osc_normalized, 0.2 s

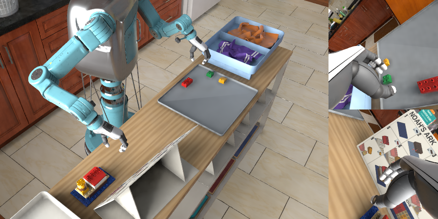R 227 -594 913, 0 -1 -100, 100 -2 1, 44, tips 15 17 125, 21 76 125, 4 76 125. L 483 68 910, 0 1 -100, -99 12 0, 44, tips 15 -17 124, 21 -76 125, 4 -77 125. Base. Camera 554 -1336 1915, -12 70 -71, 98 20 3

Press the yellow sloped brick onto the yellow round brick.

[0.160, 0.328, -0.004, -0.002, 0.003, 0.264, 0.08, 0.000, 0.000, 0.000, 0.000, 0.000, 0.000, 0.000, 0.000, 0.000, 0.278, 0.012, -0.149, 0.006, 0.002, -0.139, 0.07, 0.000, 0.000, 0.000, 0.000, 0.000, 0.000, 0.000, 0.000, 0.000, 0.000, 0.000, 0.000]
